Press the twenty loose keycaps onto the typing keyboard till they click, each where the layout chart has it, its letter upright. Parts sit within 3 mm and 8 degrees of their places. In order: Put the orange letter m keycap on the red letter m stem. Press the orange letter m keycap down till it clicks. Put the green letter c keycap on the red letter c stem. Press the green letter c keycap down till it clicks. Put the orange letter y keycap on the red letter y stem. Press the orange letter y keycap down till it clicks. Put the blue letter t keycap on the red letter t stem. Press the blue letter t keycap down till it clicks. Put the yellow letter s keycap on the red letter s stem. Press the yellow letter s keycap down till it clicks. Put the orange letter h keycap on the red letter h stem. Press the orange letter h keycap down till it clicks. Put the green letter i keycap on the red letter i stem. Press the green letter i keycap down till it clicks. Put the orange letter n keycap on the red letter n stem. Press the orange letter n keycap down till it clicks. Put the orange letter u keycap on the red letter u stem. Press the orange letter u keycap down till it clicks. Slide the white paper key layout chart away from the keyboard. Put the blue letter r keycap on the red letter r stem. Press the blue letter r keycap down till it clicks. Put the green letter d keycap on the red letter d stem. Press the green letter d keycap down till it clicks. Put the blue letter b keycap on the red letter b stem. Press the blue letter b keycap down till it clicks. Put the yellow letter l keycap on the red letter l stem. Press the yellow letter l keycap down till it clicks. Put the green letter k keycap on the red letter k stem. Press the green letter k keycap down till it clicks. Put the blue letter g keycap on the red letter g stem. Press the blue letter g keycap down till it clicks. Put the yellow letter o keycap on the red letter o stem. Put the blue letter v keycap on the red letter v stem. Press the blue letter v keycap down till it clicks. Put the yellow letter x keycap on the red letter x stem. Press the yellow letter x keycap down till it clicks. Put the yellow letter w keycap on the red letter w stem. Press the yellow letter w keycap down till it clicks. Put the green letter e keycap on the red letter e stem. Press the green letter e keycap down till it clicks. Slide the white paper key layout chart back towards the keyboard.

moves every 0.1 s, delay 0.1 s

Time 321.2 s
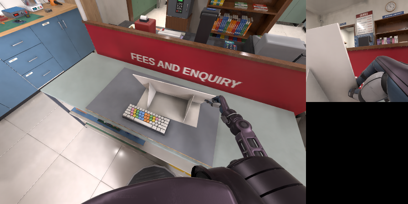C554 R577629344438549561537450578000t513533604i514543605m506538553r491536547l482535543e592613234 E489554

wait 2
Rt502509497i502490496
Rt500501500i500499500
Rt500498500i500502500
Rt500496500i499504500
Rt500490500i498512500m500499502r500500501l500500501
Rt500479500i499524498m500499506r500498503l500498504
Rt500485500i499522498m500499507r500499505l500499503
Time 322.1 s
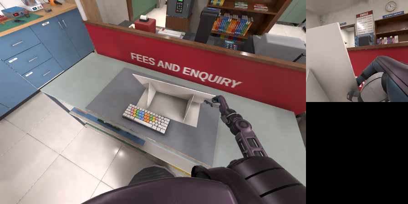C554 R577629344438550561537450578011t512522605i513554606m506537555r492535548l482535544e592612234 E489554

Ri500512499r500499503l501498504
Rm500500504l501499503
Ri500499501r500500502
R503499498
R509498494i500499500l500500502
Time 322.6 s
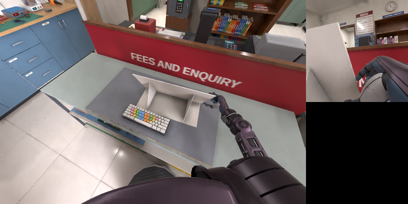C554 R578629344438550561537450578026t512513605i513566606m506536562r492534553l482533549e592612234 E489554

R515496490499500499500r500500502
R521495488l500500501
R524495487
R527495486r500500501
R527495487
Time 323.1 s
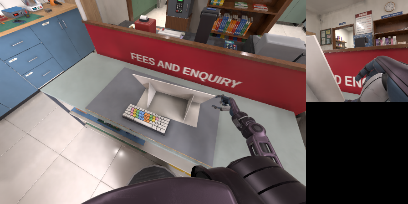C554 R590626337438551560536450579025t512513605i513565605m506536562r492534555l482533550e593610229 E489554

R526495488
R523496489
R519497491
R513497494
hold
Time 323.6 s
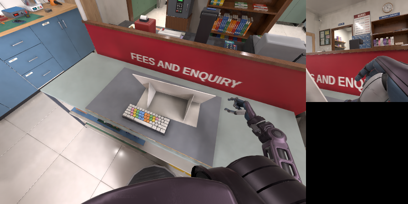C554 R602624332438550560536450579025t512513605i513565605m506536562r492534555l482533550e594609228 E489554

hold
hold
hold
hold
hold
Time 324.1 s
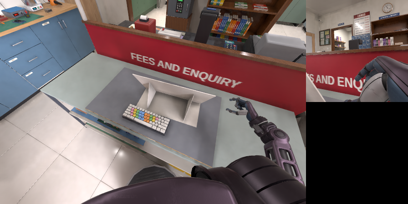C554 R602624332438551560536450579025t512513605i513565605m506536562r492534555l482533550e594609228 E489554

hold
hold
hold
hold
hold
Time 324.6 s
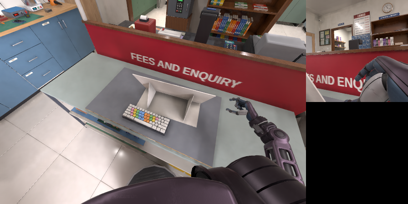C554 R602624332438551560536450579025t512513605i513565605m506536562r492534555l482533550e594609228 E489554

done
